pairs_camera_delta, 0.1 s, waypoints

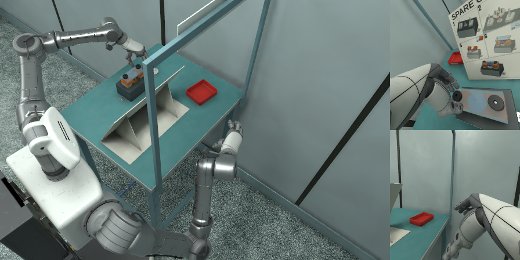R 114 18 1311, -24 -14 96, 64 -77 5, 104, tips 9 -10 133, 25 112 135, 7 113 135, -11 113 131. L -283 -320 1575, -5 60 80, -100 -3 -3, 36, tips 14 -25 134, 26 -77 136, 7 -77 135, -11 -44 72. Base. Camera 1220, 5 -60 -80

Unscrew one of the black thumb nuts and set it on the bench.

R: position x=+0 y=+1 z=+0 thumb thumb_x=+0 thumb_y=+0 thumb_z=+0 index index_x=+0 index_y=+0 index_z=+0 ring ring_x=+0 ring_y=+0 ring_z=+0 | L: position x=+0 y=+0 z=-1 rotation rx=-0.1 ry=-0.7 rz=-0.6 grip=-9 thumb thumb_x=+1 thumb_y=-5 thumb_z=+0 index index_x=+0 index_y=+7 index_z=+0 middle middle_x=+0 middle_y=+5 middle_z=+0 ring ring_x=+0 ring_y=+0 ring_z=-1 | base forward=+0 left=+0 turn_left=+0.0
